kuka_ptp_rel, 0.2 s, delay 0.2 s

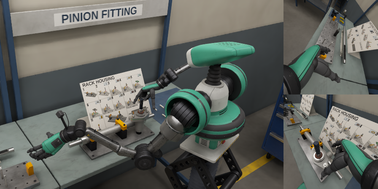R joints 102 51 -105 132 56 -42 90, 383 22 176, -15 48 -87, 95 30 1, 72, tips 15 -12 123, 15 106 124, 6 44 74, -10 40 66, -22 40 59. L joints 25 14 40 98 -1 -68 84, 524 608 163, 88 -3 -48, 13 -95 30, 96, tips 15 12 123, 21 -106 124, 4 -106 125, -13 -107 122, -28 -104 102. Torso joints 309. Base. Camera -489 1260 1091, 51 -71 -49, -78 -62 8

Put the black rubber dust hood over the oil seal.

R: PTP_REL {A1 0.56, A2 7.22, A3 -2.41, A4 -1.17, A5 8.63, A6 5.32, A7 -14.21}
R: GRIP(52.8)
R: SET_thumb({thumb_x 0.0, thumb_y 9.4, thumb_z 0.5})
R: SET_index({index_x 0.0, index_y -12.1, index_z 0.8})
L: PTP_REL {A1 -0.03, A2 -0.06, A3 -0.04, A4 0.17, A5 -0.06, A6 -0.08, A7 0.03}
